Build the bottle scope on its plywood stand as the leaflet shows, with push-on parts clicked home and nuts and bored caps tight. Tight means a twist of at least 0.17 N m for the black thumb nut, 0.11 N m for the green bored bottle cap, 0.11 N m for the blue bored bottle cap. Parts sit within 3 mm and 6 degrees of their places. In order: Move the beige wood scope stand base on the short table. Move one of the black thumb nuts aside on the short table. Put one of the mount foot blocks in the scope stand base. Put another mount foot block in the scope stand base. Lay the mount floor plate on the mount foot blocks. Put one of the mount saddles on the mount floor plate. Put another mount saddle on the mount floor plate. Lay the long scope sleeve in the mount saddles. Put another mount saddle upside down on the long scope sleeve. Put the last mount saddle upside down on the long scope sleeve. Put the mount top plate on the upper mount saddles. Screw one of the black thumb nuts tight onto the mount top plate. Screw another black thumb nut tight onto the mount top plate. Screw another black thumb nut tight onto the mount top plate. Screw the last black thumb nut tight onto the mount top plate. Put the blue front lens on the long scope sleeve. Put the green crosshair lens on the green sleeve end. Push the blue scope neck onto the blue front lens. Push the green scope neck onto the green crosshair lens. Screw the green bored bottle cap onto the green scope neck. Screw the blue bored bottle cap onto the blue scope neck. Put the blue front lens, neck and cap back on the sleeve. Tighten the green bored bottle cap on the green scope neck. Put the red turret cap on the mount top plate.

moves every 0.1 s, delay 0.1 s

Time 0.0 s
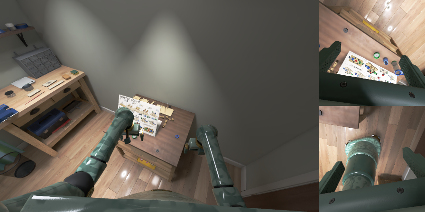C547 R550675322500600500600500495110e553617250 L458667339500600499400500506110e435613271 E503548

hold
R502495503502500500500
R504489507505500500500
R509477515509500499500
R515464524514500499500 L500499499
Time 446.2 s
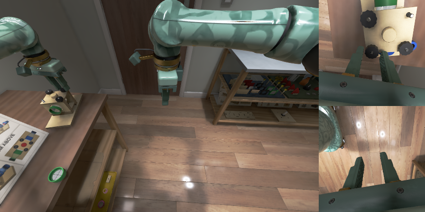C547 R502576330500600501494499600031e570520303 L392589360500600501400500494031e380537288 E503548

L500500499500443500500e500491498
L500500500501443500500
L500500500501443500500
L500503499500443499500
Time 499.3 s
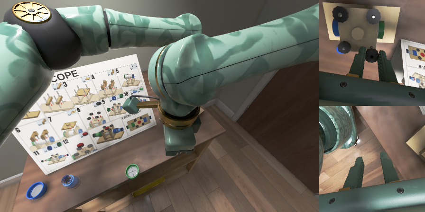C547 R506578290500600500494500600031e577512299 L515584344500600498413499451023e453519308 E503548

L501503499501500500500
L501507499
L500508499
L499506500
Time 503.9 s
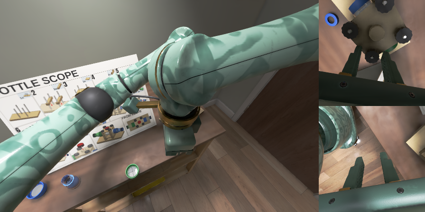C547 R506578290500600500494500600031e577512299 L515591344500600500481500402031e457558308 E503548

L500499499500496500500
L499496499500477500500
L498494500500457500500
L498494500500447500500
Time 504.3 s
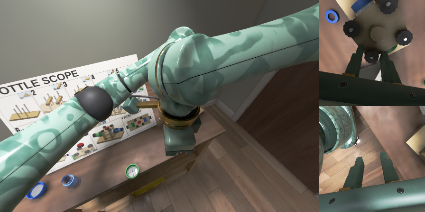C547 R506578290500600500494500600031e577511299 L515590344500600500505500400031e455555309 E503548

L499495499500445500500
L500497499500445500500
L500498500500445500500
L500499500500446500500
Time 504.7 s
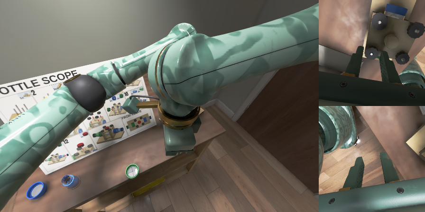C547 R506578290500600500494500600031e577512299 L515589344499600500571500429031e453550311 E503548

L500499499500446500500
L499499499500446500500
L500499499500446500500
L500499500500446500500
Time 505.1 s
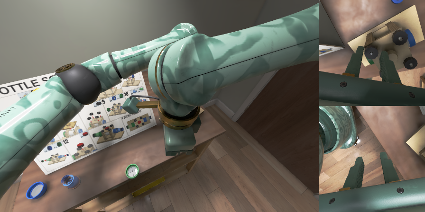C547 R506578290500600500494500600031e577512299 L515589344499600499599501515031e451542312 E503548

L500499499500446500500
L500499499500446500500
L500499499500445500500
L500499500500446500500
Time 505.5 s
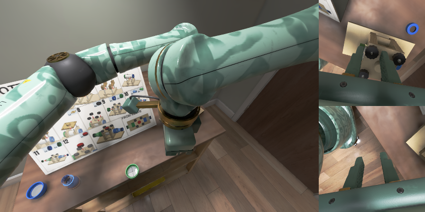C547 R506578290500600500494500600031e577512299 L515589344499600499556501583031e451537312 E503548

L500499499500445500500
L500499499500445500500
L500499499500446500500
L500499499500446500500
